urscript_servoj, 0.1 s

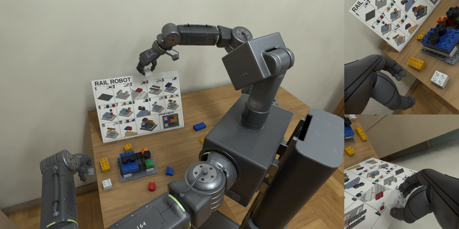R joints 126 42 -108 97 103 -57 -17, 570 -137 314, 32 -24 -92, 46 89 -7, 26, tips 12 19 104, 19 57 105, 5 58 105, -8 35 48, -18 34 43. L joints 82 78 -86 108 103 -53 -26, 483 303 113, -1 0 -100, -64 77 0, 41, tips 13 -13 104, 20 -66 105, 6 -67 106, -9 -34 55, -18 -32 50. Torso joints 640. Base. Camera -18 502 789, 43 -63 -64, -80 -59 4
servoj([2.1906, 0.7391, -1.8842, 1.6855, 1.7934, -0.9929, -0.2887]) # right
rq_move(173) # right
set_thumb([0.012, 0.019, 0.104]) # right
set_index([0.019, 0.057, 0.105]) # right
set_middle([0.005, 0.058, 0.105]) # right
set_ring([-0.008, 0.035, 0.048]) # right
set_little([-0.018, 0.034, 0.043]) # right
servoj([1.4293, 1.3583, -1.5021, 1.8764, 1.7940, -0.9184, -0.4576]) # left
rq_move(125) # left
set_thumb([0.013, -0.013, 0.104]) # left
set_index([0.020, -0.066, 0.105]) # left
set_middle([0.006, -0.067, 0.106]) # left
set_ring([-0.009, -0.034, 0.055]) # left
set_little([-0.018, -0.032, 0.050]) # left
set_torso([0.640])
set_base([0.000, 0.000, 0.0000])

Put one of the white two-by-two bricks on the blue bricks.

servoj([2.1700, 0.6373, -1.9499, 1.8448, 1.5980, -0.8641, 0.0615]) # right
rq_move(220) # right
set_thumb([0.015, 0.045, 0.095]) # right
set_index([0.018, 0.043, 0.101]) # right
set_middle([0.005, 0.046, 0.100]) # right
set_ring([-0.008, 0.035, 0.047]) # right
set_little([-0.018, 0.034, 0.044]) # right
servoj([1.4274, 1.3589, -1.5031, 1.8766, 1.7940, -0.9154, -0.4592]) # left
rq_move(126) # left
set_thumb([0.012, -0.013, 0.104]) # left
set_index([0.020, -0.067, 0.105]) # left
set_little([-0.017, -0.032, 0.050]) # left
set_torso([0.641])
set_base([0.000, 0.000, -0.0003])
